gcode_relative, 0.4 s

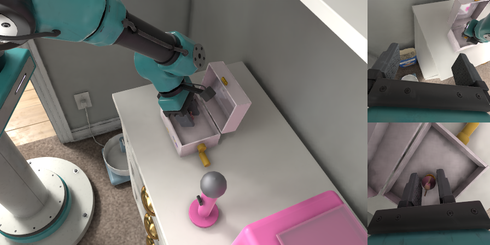R 669 0 60, 46 -14 -88, -29 -96 0, 29. L 453 210 243, 87 0 -50, 0 -100 0, 94. Camera 642 -483 694, 2 59 -81, 100 7 7

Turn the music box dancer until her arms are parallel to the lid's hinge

T1 G91 G1 X-0.3 Y0.4 Z-0.5 A-0.1 B0.0 C-14.4 S27.0
